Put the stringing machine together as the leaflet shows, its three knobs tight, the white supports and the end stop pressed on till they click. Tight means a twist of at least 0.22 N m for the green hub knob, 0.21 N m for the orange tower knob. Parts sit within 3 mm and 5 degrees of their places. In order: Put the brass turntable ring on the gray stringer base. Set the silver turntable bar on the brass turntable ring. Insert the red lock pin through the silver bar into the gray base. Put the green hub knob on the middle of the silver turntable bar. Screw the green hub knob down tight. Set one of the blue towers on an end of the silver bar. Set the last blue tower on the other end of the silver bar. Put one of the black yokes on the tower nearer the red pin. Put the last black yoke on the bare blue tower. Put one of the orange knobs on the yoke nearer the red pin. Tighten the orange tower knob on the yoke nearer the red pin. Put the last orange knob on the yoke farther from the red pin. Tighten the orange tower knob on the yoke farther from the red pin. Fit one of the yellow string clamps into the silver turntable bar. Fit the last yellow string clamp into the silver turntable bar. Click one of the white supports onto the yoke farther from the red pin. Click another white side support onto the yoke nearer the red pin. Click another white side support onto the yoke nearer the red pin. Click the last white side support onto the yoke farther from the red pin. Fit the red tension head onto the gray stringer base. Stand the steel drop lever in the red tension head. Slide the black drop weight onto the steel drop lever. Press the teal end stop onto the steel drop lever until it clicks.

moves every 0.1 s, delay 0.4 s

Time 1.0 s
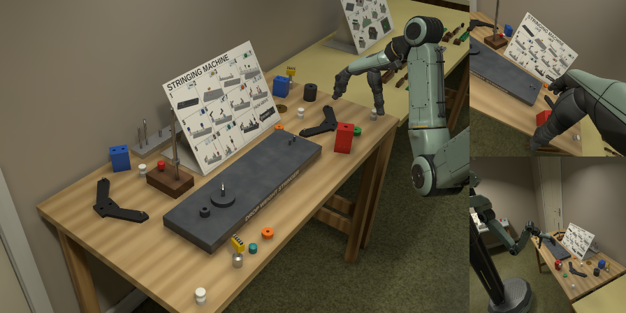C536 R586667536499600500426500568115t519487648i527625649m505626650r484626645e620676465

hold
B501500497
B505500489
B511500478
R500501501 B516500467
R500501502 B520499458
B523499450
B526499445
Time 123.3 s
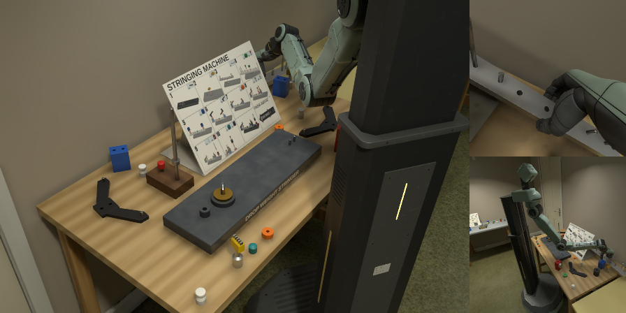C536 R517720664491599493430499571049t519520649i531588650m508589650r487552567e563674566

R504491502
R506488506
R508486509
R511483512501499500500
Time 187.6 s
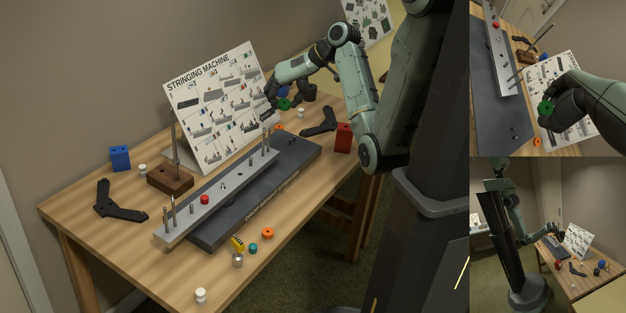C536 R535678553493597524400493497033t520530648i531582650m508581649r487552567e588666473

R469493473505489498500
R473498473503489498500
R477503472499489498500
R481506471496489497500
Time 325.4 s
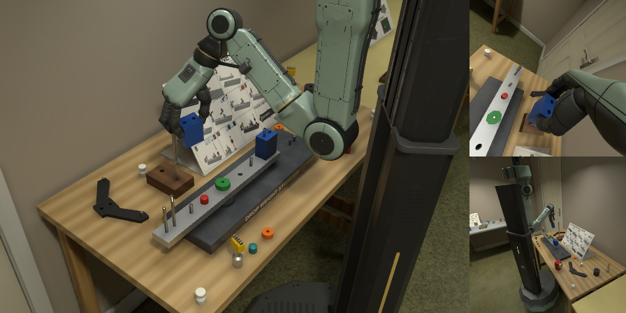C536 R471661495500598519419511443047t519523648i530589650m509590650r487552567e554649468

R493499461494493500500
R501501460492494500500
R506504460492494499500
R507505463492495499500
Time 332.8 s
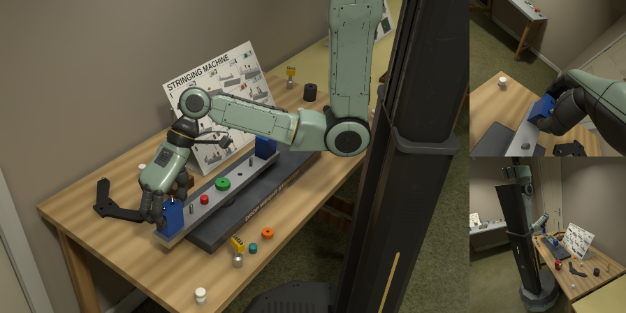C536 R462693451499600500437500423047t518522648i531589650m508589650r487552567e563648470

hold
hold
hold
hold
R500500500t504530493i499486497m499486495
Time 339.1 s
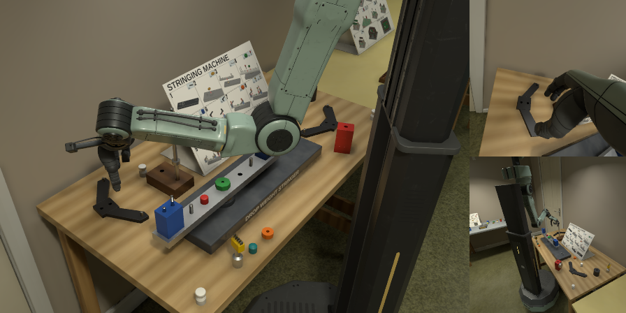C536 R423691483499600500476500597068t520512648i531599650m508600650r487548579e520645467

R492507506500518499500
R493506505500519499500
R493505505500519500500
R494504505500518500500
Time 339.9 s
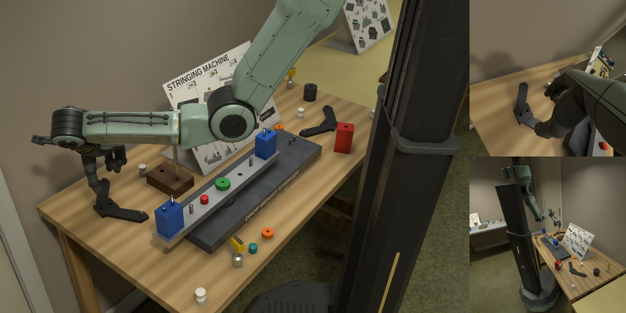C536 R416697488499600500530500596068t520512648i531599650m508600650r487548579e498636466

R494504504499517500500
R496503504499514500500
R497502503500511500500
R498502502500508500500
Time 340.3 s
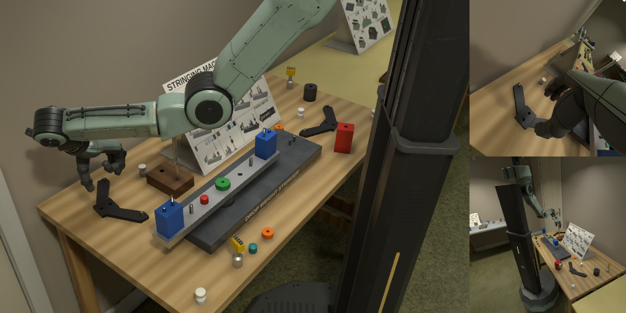C536 R413699490499600501556500583068t520512648i531599650m508600650r487548579e486628467

R498501501500505500500
hold
hold
hold
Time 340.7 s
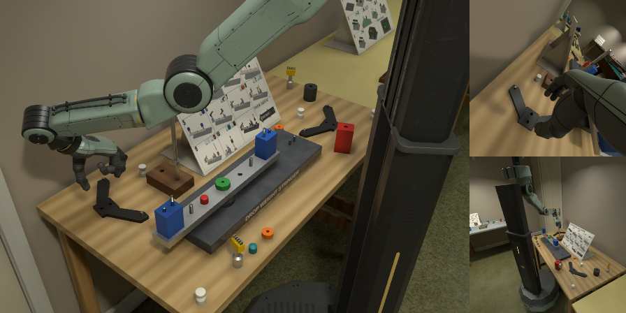C536 R411700492499600501572500569068t520512648i531599650m508600650r487548579e475618469

R500502500
R500508500e499507500
R500516500e499516500
R500523500e498518500
R499523500e496516500
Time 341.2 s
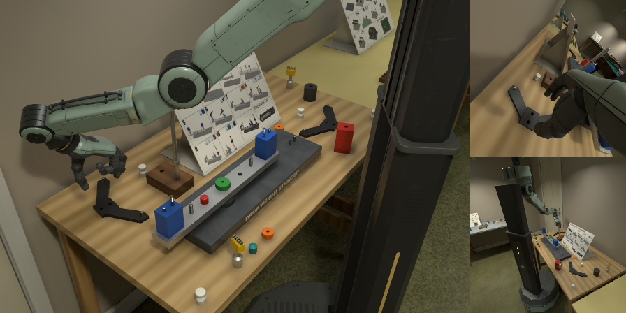C536 R411700492499600501573500568068t520512648i531599650m508600650r487548579e474617469

R500520500e498518500
R500518500e499519500
R500518500e499519500
R500518500e500519501
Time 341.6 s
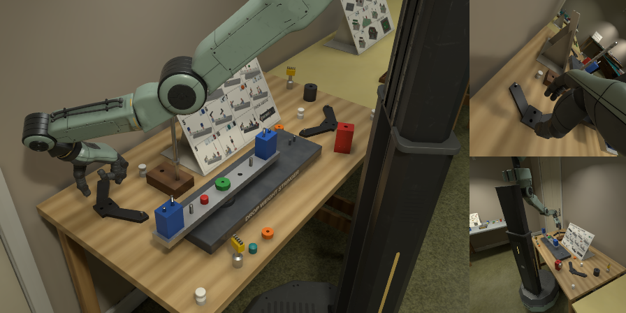C536 R411707492499600501573500568068t520512648i531599650m508600650r487548579e473621469

R500517500e500519501
R500512500e503522501
Re503516501
hold
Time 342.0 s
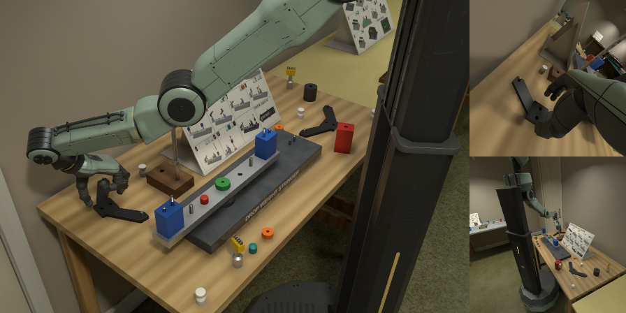C536 R411717492499600501573500568068t520512648i531599650m508600650r487548579e473631469

hold
hold
hold
R500501500t500503500i500497500m500497500
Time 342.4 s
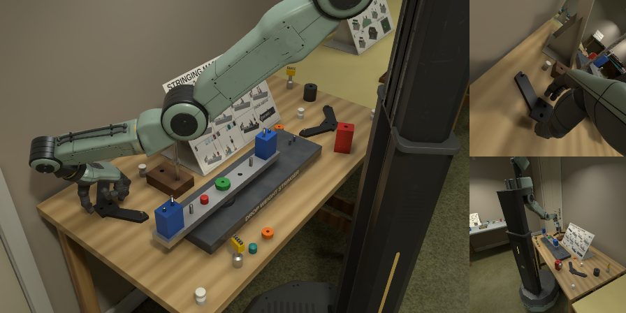C536 R411721492499600501573500568068t520512648i531599650m508600650r487548579e474637469

R500503500t500504500i500498500m500498500
R500504500t500501500i500499500m500499500
R499504500500500499500t499500500m500499500
R499504500t500501500i500499500
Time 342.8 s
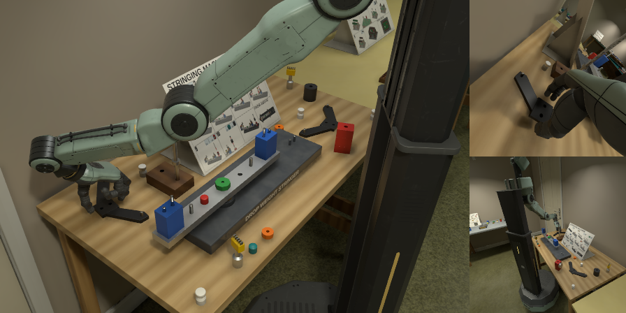C536 R411721492499600501573500568067t520513648i531599650m508599650r487548579e474637469

R499503499t500501500
hold
R500501500
R500502500
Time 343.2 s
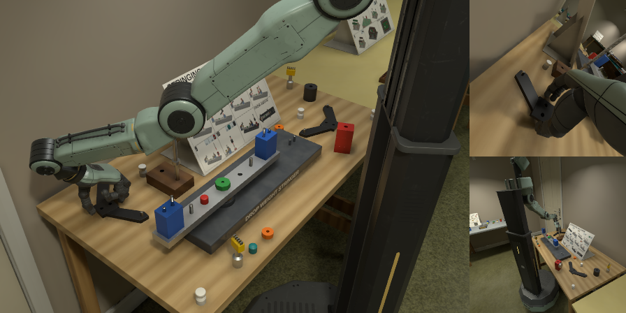C536 R411723492500600501573499568063t519515648i531598650m508598650r487548579e472635469

R500502500
R500501500
R500502500
hold
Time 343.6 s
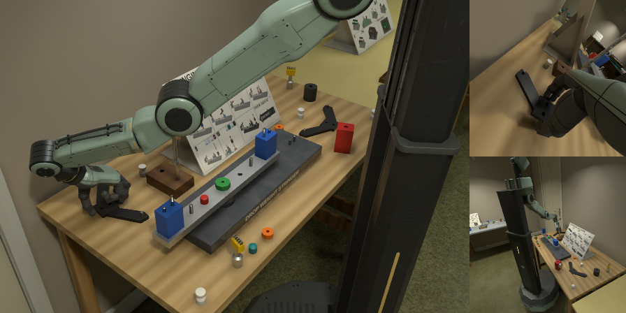C536 R411724492500600501573499568062t519516648i531597650m508597650r487548579e470634469

R500502500
hold
R500500500
hold
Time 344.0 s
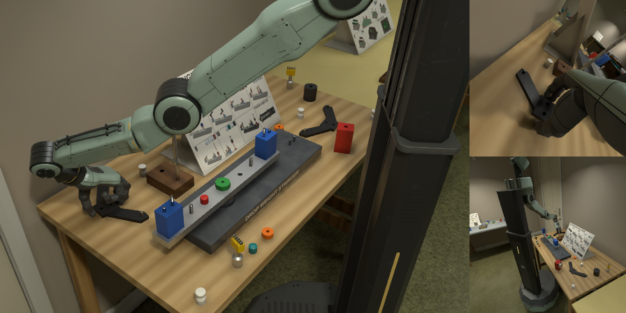C536 R411724492500600501573499568062t519516648i531597650m508597650r487548579e470633469

hold
hold
hold
hold
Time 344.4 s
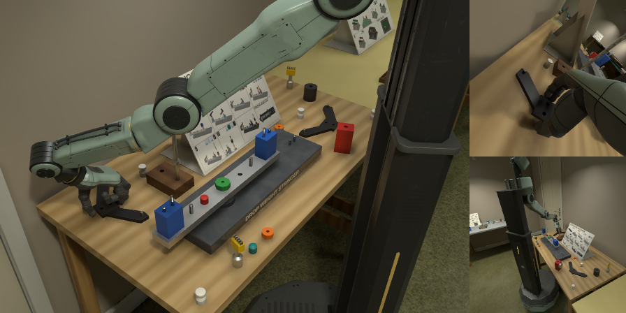C536 R411724492500600501573499568062t519516648i531597650m508597650r487548579e470633469

Rt500502500i500498500m500497500
Rt500506500i500494500m500494500
Rt500509500i500491500m500491500
Rt500510500i500494500m500495500
Rt500499500i500499500m500499500
R500501500t501512498i499494499m500494498r500501498
Rt502525495i499488498m499488496r500500496
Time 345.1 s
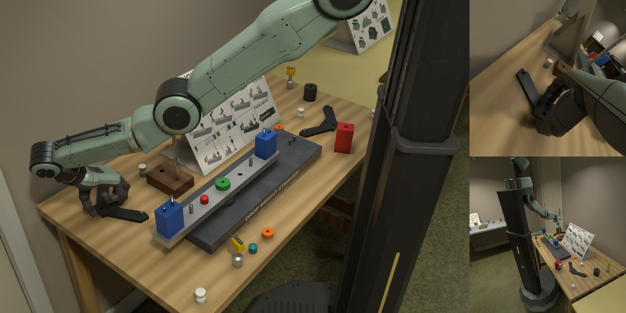C536 R411724492500600501573499568054t520519648i531593650m508593650r487548579e470633469

Rt503532492i499484497m499484495
Rr500500497
Rt503533492i498483497m500483496r500500497
Rr500500497
Rr500501497
Rt503533491r500501497
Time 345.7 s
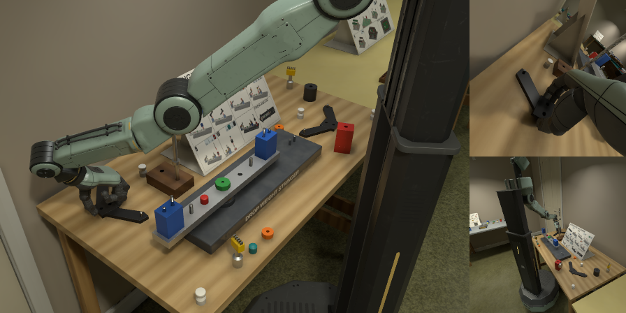C536 R411724492500600501573500568048t520523648i531590650m508590649r487548576e470633469

hold
Rr500501497
hold
hold
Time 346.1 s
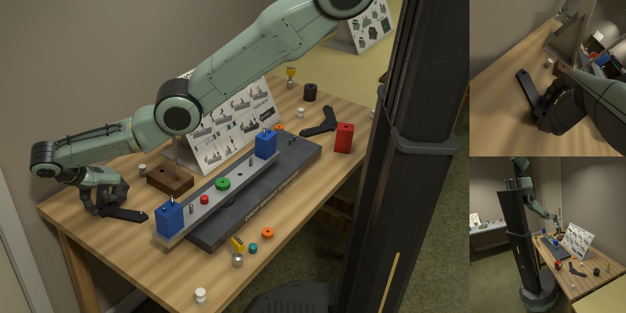C536 R411724492500600501573500568048t520523649i530590650m508590650r487549572e470633469

Rr500502499
hold
hold
R500500500
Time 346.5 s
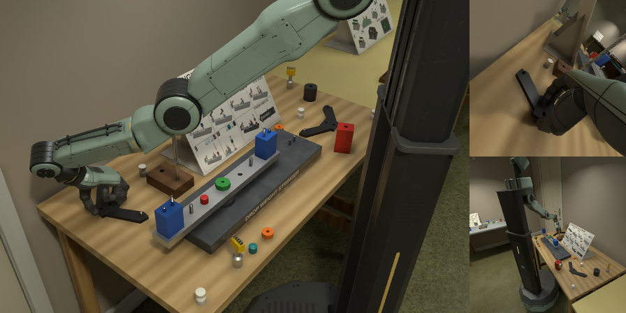C536 R411724492500600501573499568048t520523649i530590650m508590650r487550568e470633469

R500495500e500494500
R500488500t502532492e500487500
R500485500e500485500
R501488500e500489500
Re500496500
Rt502530492i499484497m499484495
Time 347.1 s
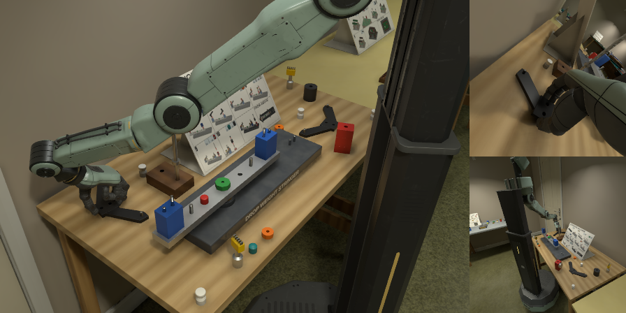C536 R411723492500600501573499568048t520523649i530590650m508590650r487552567e470632469

R499500500
hold
hold
R501497500
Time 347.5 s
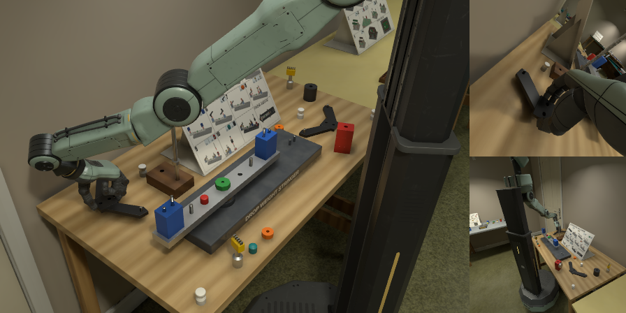C536 R411719492500600501573500568048t519523649i530590650m508590650r487552567e470628469

R500492500e501496500
R500485500e500486500
R500478500e500481500
R501474500e504483500
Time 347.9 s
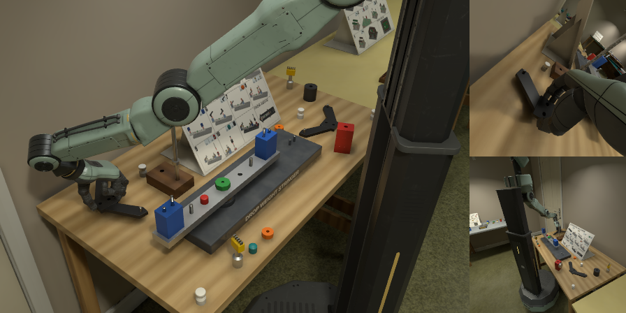C536 R411719492500600501573500568048t519523649i531590650m508590650r487552567e470628469

R501474500e503483500
R500476500e501481500
R500479500e500480500
R500481500e499479500
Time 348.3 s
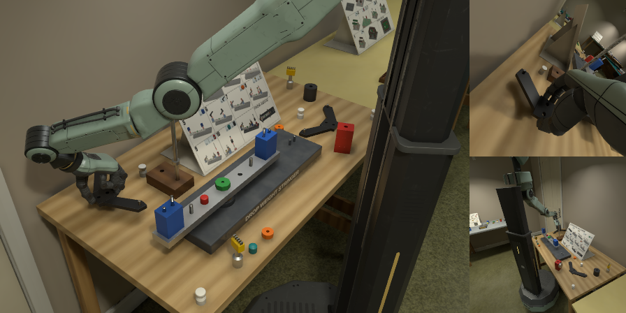C536 R411712492500600501573500568048t519523649i531590650m508590650r487552568e471623469

R501480500e500480500
R501479500e500479500
R501479500e499479500
R500479500e499478500
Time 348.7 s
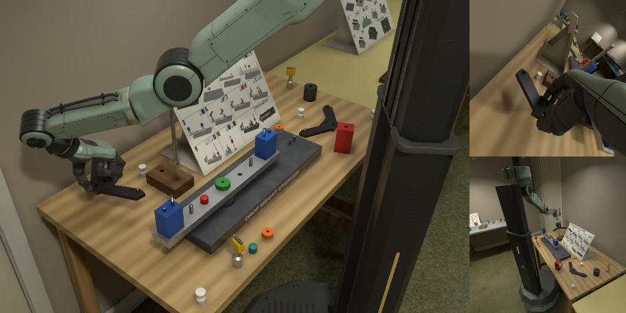C536 R410701492500600501573500568048t519523649i531590650m508590650r487552567e471613469

R500480500e498478500
R500484500e496475500
R500490500e495480500
hold
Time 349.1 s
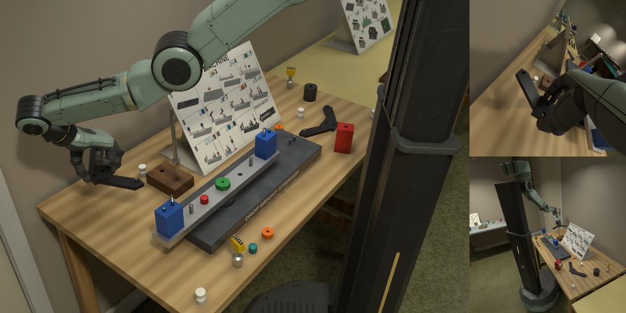C536 R411694492500600501573500568048t519523649i531590650m508590650r487552568e472607469

hold
R500499500
hold
hold
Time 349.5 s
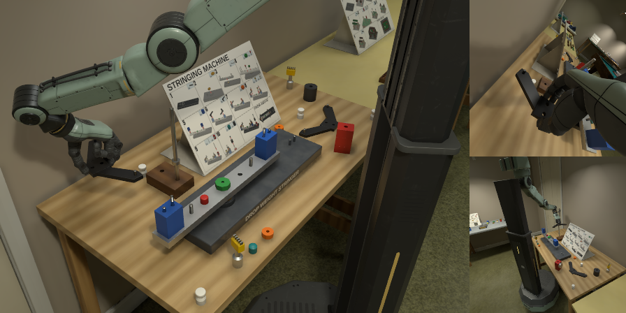C536 R411688492500600501573500568048t519523649i531590650m508590650r487552567e470596469

hold
R501498499500498500500
R503499498500496500500
R505499498500494500500
R507499497500492500500
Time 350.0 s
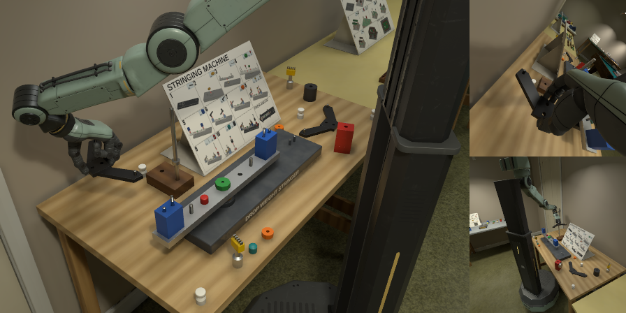C536 R411688492500600501573500568048t519523649i531590650m508590650r487552567e470597469

R508499496500490500500
R508499495501489500500
R508499495501489500500
R509499495500488500500
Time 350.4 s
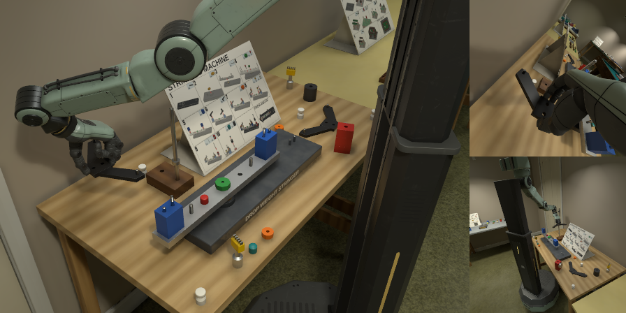C536 R412688491500600500569500572048t519523649i531590650m508590650r487552567e475602469

R510499494500488500500
R512498494501489500500
R513497493500488500500t502529493m500485495
R514497493500488500500
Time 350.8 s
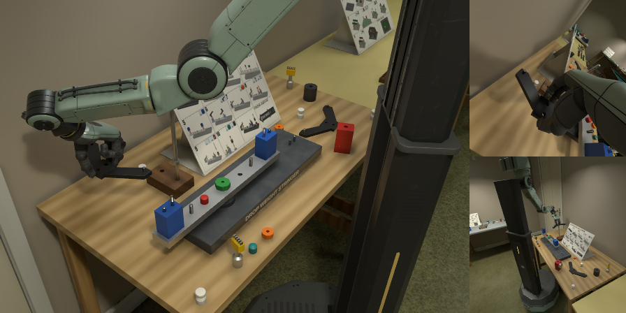C536 R415688489500600501557500582048t519523649i531590650m508590650r487552567e485611467

R515497492500489500500
R516497491501489500500
R517497490501488500500
R518496490500488500500
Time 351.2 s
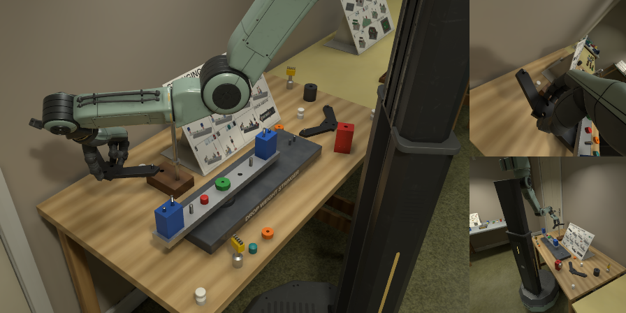C536 R421687486500600500538500592048t519523649i531590650m508590650r487552567e500621466

R519495490500489500500
R519495490500489500500
R517496491500490499500
R514497493500491499500
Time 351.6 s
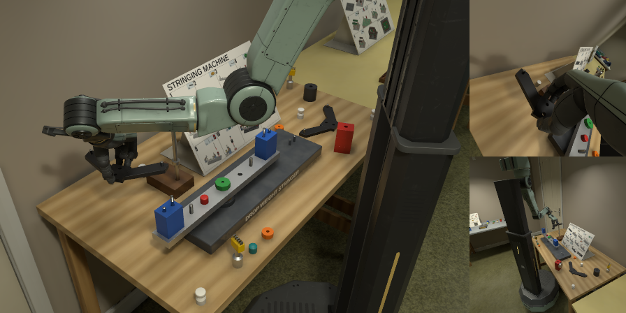C536 R428686482499600501521499598048t519523649i531590650m509590650r487552567e513627465

R511498494500493500500
R508498496500496500500
R505499498500498500500
R502499499500499500500
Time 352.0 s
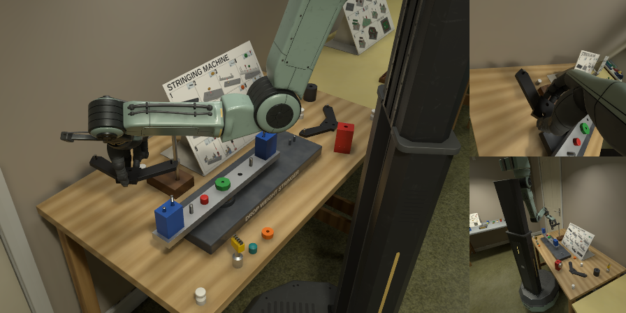C536 R435685478499600500507500600048t519523649i531590650m509590650r487552567e522629466

hold
R500499500
hold
hold
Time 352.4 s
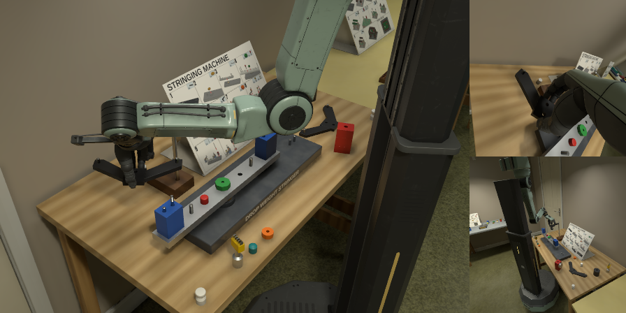C536 R439684476499600500499500600048t519523649i531590650m509590650r487552567e527631466

hold
R500499499
hold
B500500498
R499499499 B500500497
R499499499500499500500t503530493 B499500496
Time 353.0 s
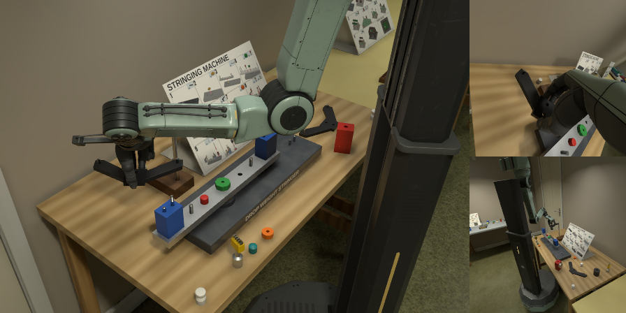C536 R439684476499600500499500600048t519523649i531590650m509590650r487552567e527631466

R500499499 B499500496
R500499498 B499500495
R499498496501499500500 B499500494
R498499496 B499500493
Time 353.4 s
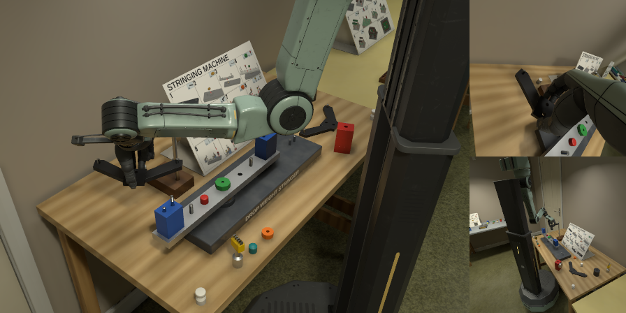C536 R438684476499600500499500600048t519523649i531590650m509590650r487552567e527631466

R499499495500499500500 B499500493
R499499494 B499500492
R499499494500499500500 B498500491
R498499494500498500500 B498500491
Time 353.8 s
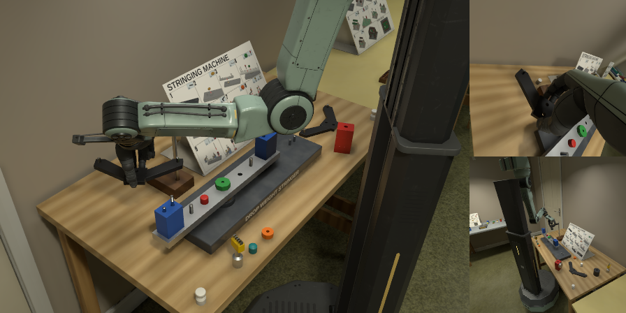C536 R439684477500600501500499600048t520523649i531589650m509590650r487552567e527631467

R498499493500498500500 B498500490
R498499492500498500500 B498500489
R497499492500498500500 B498500488
R497499491500498500500 B498500488
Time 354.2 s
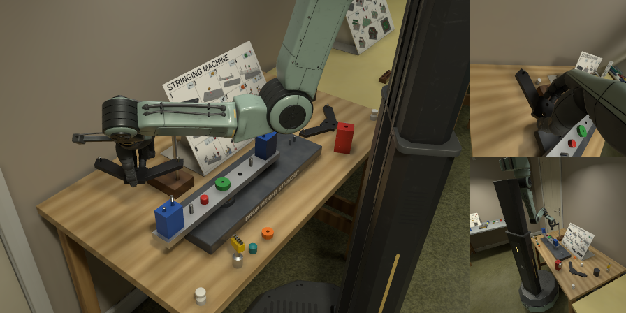C536 R439684478500600500501500600048t520523649i531589650m509590650r487552567e527631467

R497499490500498500500 B498500487
R497498489500498500500 B498500486
R497498489500497501500 B498500486
R497499489500497500500 B497500485
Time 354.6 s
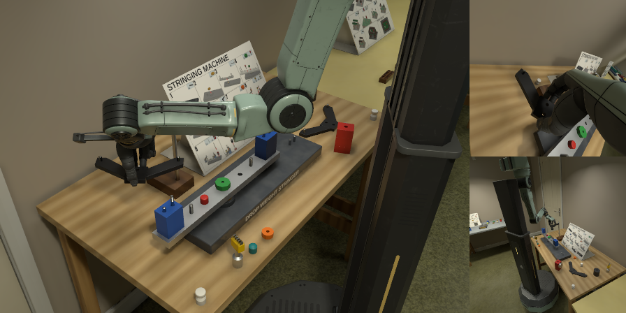C536 R439684479500600500501500600048t520523649i531589650m509590650r487552567e527630468

R497500488500497500500 B497500484
R497499488500497500500 B497500484
R497499487500497500500 B497500483
R496499486500497500500 B497500482
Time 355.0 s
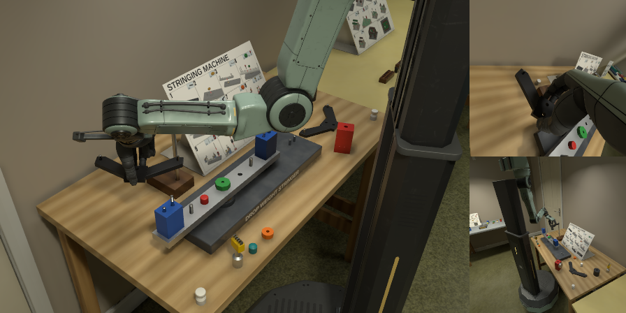C536 R439684480500600500501500600048t520523649i531589650m509590650r487552568e527630468

R496499486500497500500 B497500482
R495498485500497500500 B497500482
R495498485500496500500 B497500481
R496499484500496500500 B497500480
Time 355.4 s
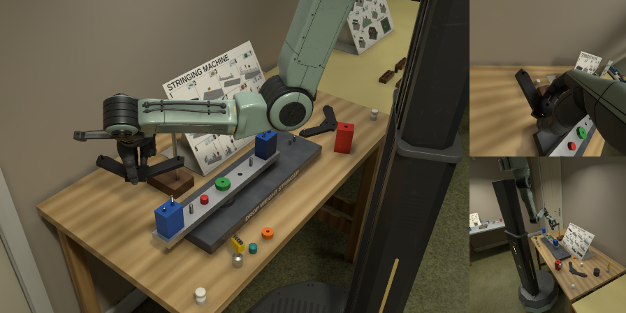C536 R439684480500600500502500600048t520523649i531589650m509590650r487552567e527630468

R496500484500497500500 B497500480
R496499484500496500500 B496500479
R495498484500496500500 B496500479
R495499483500496501500 B496500478
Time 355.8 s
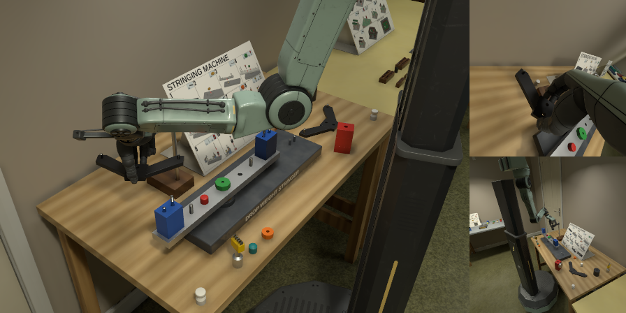C536 R439684481500600501502499600048t520523649i531589650m509590650r487552567e527629469

R495499482499496501500 B496500478
R495499482499496500500 B496500478
R495498481500496500500 B497500477
R495499481500496500500 B497500477
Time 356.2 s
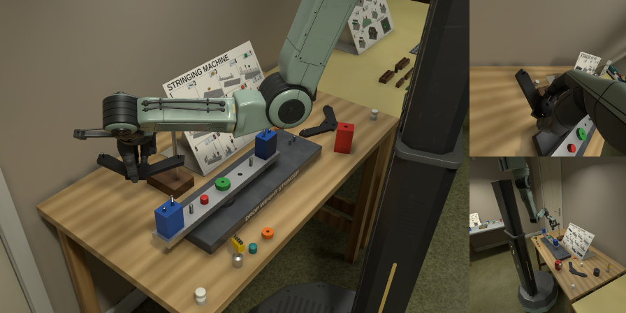C536 R439684482500600501503499600048t520523649i531589650m509590650r487552567e527629469

R495499481500496500500 B496500477
R495499481500495500500 B495500476
R495499480500495500500 B496500476
R494498480500495500500 B496500476
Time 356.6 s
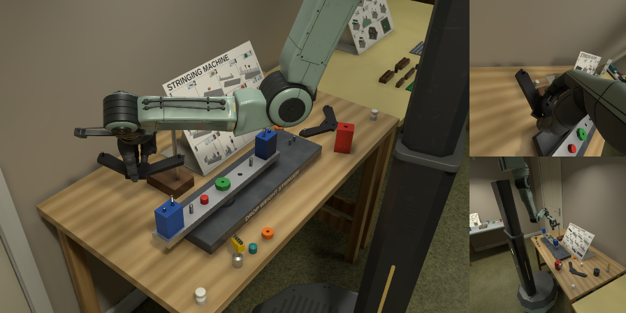C536 R439684483499600500504500600048t520523649i531589650m509590650r487552567e527628470

R494499480500495500500t504530493m499485496 B496500476
R494500480500495500500 B496500475
R494499480500496500500 B496500475
R494498479500496500500 B495500475
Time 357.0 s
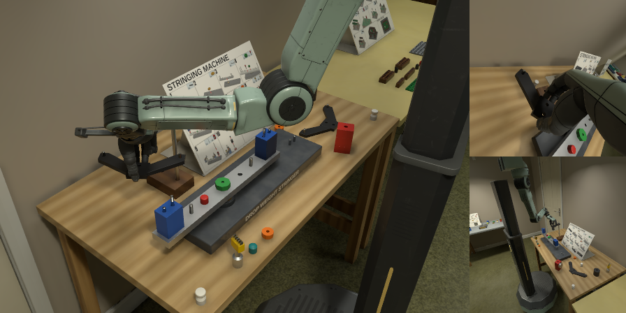C536 R439684483499600500504500600048t520523649i531589650m509590650r487552567e527627470

R494498479499495500500 B495500475
R495499479499495500500 B496500475
R494499479500495500500 B496500475
R493499479500495500500 B496500475
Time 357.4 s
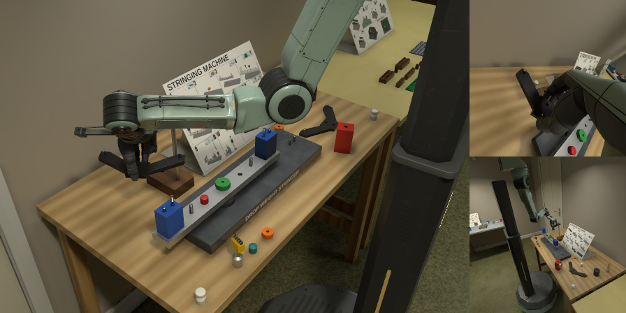C536 R439684484500600501505499600048t521522649i531589650m508589650r487552567e527626470

R494499479500495500500 B496500475
R495499479500495501500 B496500474
R495499478500495501500 B495500474
R494499479500495500500t501530493i499485497m499486496 B495500475
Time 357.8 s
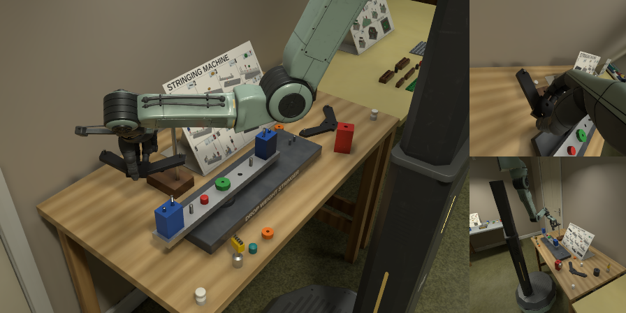C536 R439684484500600500505500600048t521522649i531589650m508589650r487552567e527625470

R494499478500495500500 B496500476
R493498478500495500500 B496500475
R493498479500495500500 B496500475
R494499480499495500500 B496500475
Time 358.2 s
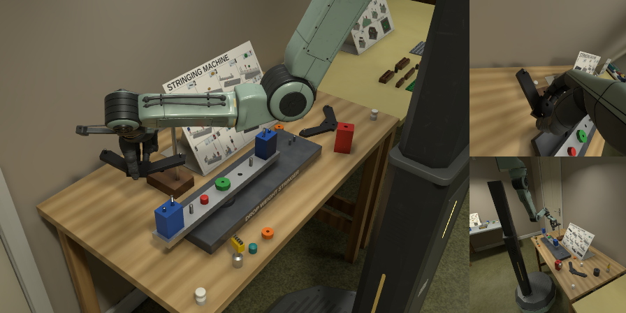C536 R440684485499600501505500600048t521522649i531589650m508589650r487552567e528624470

R495499480499496500500 B496500476
R495499479500496500500 B495500476
R494499479500495500500 B496500476
R494499479500495500500 B496500476
